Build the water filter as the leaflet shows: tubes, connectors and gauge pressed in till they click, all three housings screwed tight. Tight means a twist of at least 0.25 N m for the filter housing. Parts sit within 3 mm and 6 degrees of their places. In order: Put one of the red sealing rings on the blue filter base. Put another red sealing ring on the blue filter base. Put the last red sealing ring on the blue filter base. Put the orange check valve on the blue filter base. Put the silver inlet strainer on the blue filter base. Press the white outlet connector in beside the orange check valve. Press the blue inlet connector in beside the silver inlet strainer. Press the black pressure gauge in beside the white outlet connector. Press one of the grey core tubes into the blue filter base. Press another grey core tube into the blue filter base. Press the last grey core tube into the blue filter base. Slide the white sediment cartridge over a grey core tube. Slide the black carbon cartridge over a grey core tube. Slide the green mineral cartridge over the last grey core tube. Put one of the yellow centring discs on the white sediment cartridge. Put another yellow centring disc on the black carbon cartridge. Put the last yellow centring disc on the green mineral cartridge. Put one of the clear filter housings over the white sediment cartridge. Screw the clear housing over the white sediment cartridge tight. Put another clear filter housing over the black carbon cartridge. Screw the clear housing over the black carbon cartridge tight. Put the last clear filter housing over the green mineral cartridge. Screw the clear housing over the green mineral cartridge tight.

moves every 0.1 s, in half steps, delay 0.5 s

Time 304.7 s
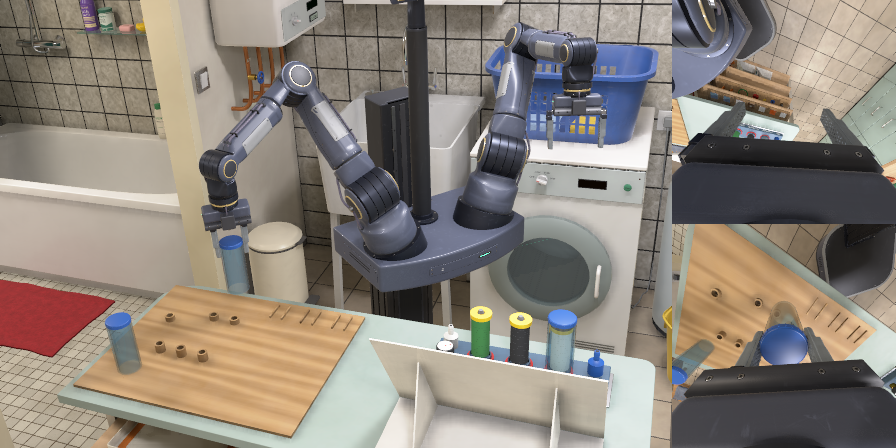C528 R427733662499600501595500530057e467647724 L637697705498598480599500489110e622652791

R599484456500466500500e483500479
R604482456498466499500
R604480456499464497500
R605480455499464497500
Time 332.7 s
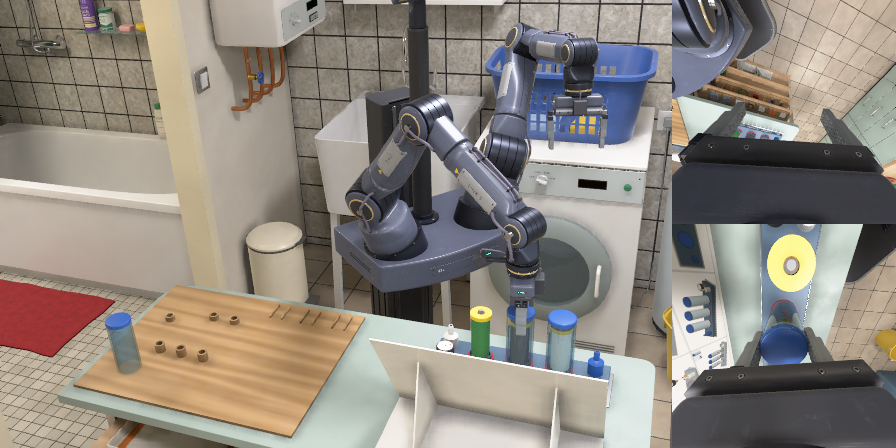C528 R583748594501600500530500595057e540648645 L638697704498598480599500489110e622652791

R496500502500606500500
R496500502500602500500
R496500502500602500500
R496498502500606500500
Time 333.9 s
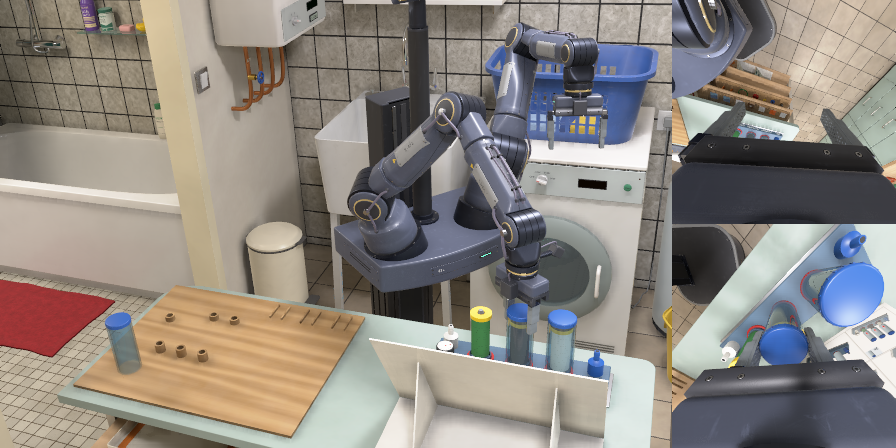C528 R583749594501600500544500410057e560653659 L638697704498598480599500489110e622652792

R496498502502560501500e522520510
R496498502500554500500
R496498502500552500500
R496498502500554500500
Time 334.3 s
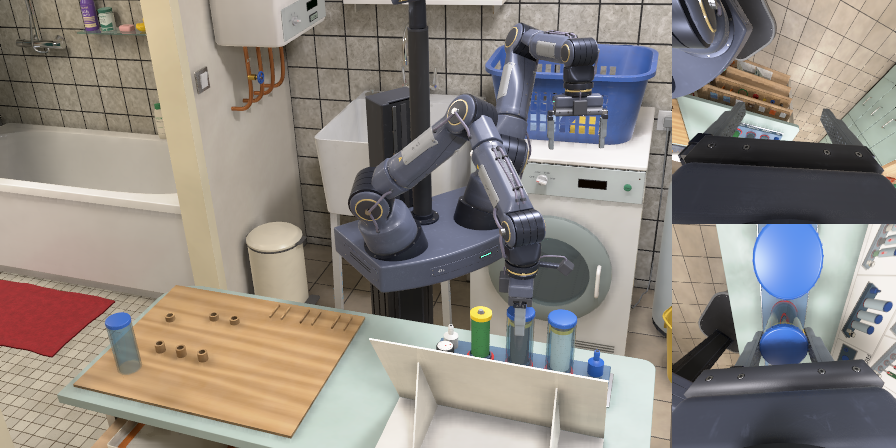C528 R583749594501600500466500406057e567657663 L638697704498598480599500489110e622652792

R498500499500552500500
R497500501500534500500
R497500501500514500500
hold
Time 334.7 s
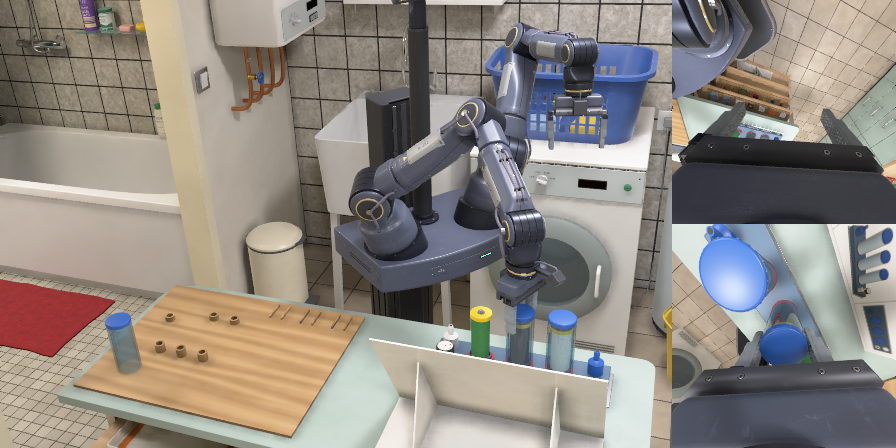C528 R583749594500600500424500436057e571661666 L638697704498598480599500489110e622652792

hold
hold
R496500502502502501514
R496500502502502501512
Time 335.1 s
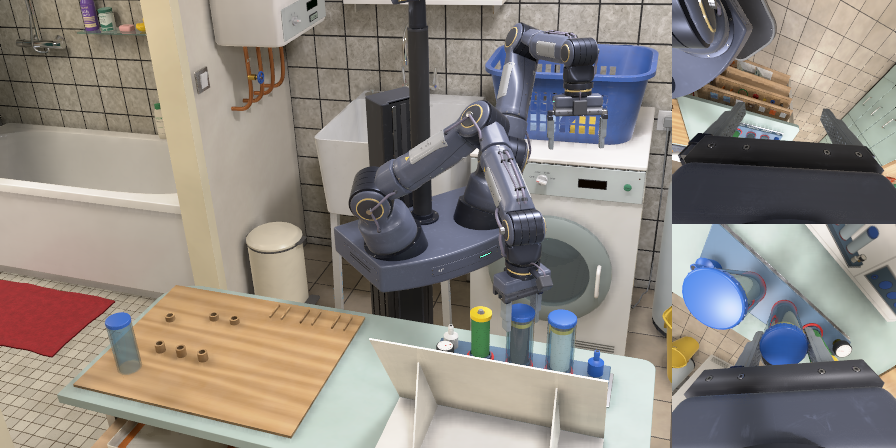C528 R583749594500600500407500463058e573663667 L638697704498598480599500489110e622652791

hold
R496500502500502500500
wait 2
R498498499500494500500
R498498499500462500500
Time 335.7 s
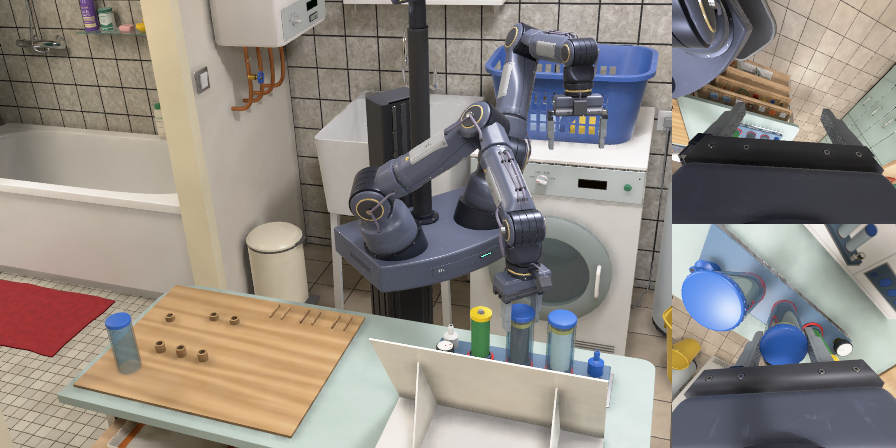C528 R583749594500600500407500464057e574663667 L638697704498598480599500489110e622652791

R497498501500426500500
R497498501501408498500
R497500501501410498500e480482487
R497498501500428500500
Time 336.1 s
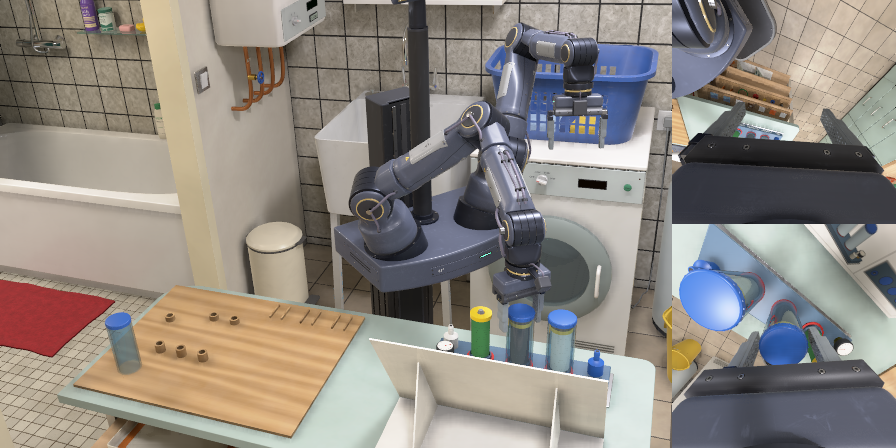C528 R582749594500600500407500464069e574663667 L638697704498598480599500489110e622652791

R499498502500454500500
R499498502498478499500
hold
hold
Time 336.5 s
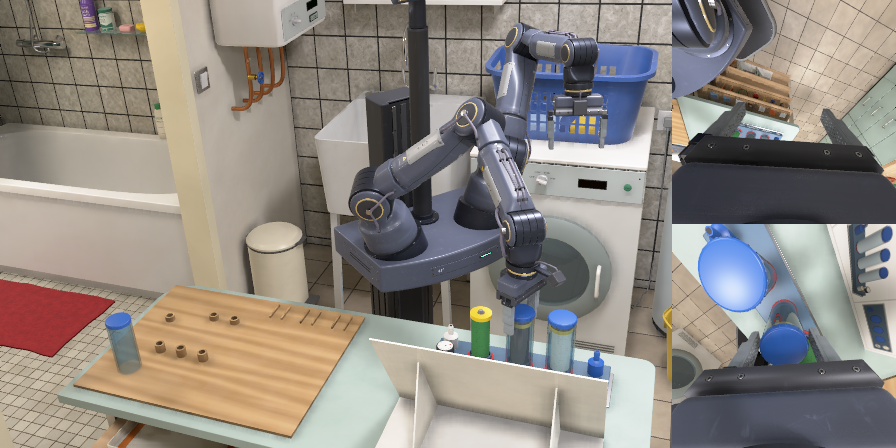C528 R583749594500600500432500426069e570660665 L638697704498598480599500489110e622652791

R497500501500500500496
hold
hold
hold
